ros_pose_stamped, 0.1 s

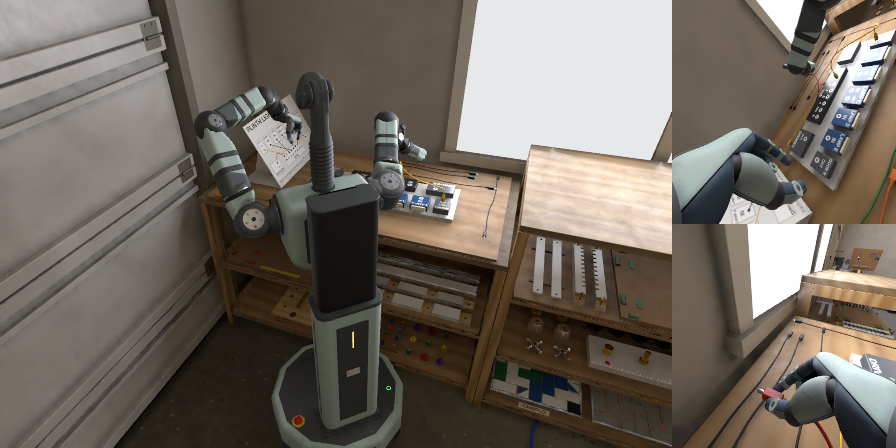R 540 -615 82, 52 -38 -77, -69 -72 -11, 2, tips 13 29 104, 14 49 106, 5 38 53, -8 35 48. L 484 -39 308, -1 0 -100, -54 84 0, 13, tips 13 -21 104, 13 -57 105, 5 -37 62, -9 -34 55. Base. Camera -982 333 996, 77 -27 -58, -35 -93 -3
right_pose: {position: {x: 0.5397, y: -0.6146, z: 0.0816}, orientation: {x: 0.864, y: -0.369, z: 0.334, w: 0.078}}
right_gripper: {position: 0.0019}
right_thumb: {thumb_x: 0.0130, thumb_y: 0.0292, thumb_z: 0.1045}
right_index: {index_x: 0.0136, index_y: 0.0493, index_z: 0.1055}
right_middle: {middle_x: 0.0054, middle_y: 0.0381, middle_z: 0.0529}
right_ring: {ring_x: -0.0083, ring_y: 0.0354, ring_z: 0.0476}
left_pose: {position: {x: 0.4837, y: -0.0391, z: 0.3084}, orientation: {x: 0.283, y: -0.959, z: -0.002, w: 0.003}}
left_gripper: {position: 0.0130}
left_thumb: {thumb_x: 0.0126, thumb_y: -0.0215, thumb_z: 0.1044}
left_index: {index_x: 0.0129, index_y: -0.0574, index_z: 0.1053}
left_middle: {middle_x: 0.0053, middle_y: -0.0367, middle_z: 0.0623}
left_ring: {ring_x: -0.0086, ring_y: -0.0335, ring_z: 0.0552}
base: {forward: 0.0000, left: 0.0000, turn_left: 0.000}

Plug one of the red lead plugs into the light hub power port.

right_pose: {position: {x: 0.5220, y: -0.6236, z: 0.1015}, orientation: {x: 0.881, y: -0.366, z: 0.293, w: 0.068}}
right_gripper: {position: 0.0000}
right_thumb: {thumb_x: 0.0138, thumb_y: 0.0366, thumb_z: 0.1023}
right_index: {index_x: 0.0147, index_y: 0.0417, index_z: 0.1033}
right_middle: {middle_x: 0.0054, middle_y: 0.0376, middle_z: 0.0530}
right_ring: {ring_x: -0.0083, ring_y: 0.0349, ring_z: 0.0481}
left_pose: {position: {x: 0.4836, y: -0.0392, z: 0.3083}, orientation: {x: 0.283, y: -0.959, z: -0.002, w: 0.003}}
left_gripper: {position: 0.0134}
left_thumb: {thumb_x: 0.0127, thumb_y: -0.0207, thumb_z: 0.1046}
left_index: {index_x: 0.0129, index_y: -0.0577, index_z: 0.1053}
left_middle: {middle_x: 0.0052, middle_y: -0.0367, middle_z: 0.0624}
left_ring: {ring_x: -0.0086, ring_y: -0.0335, ring_z: 0.0553}
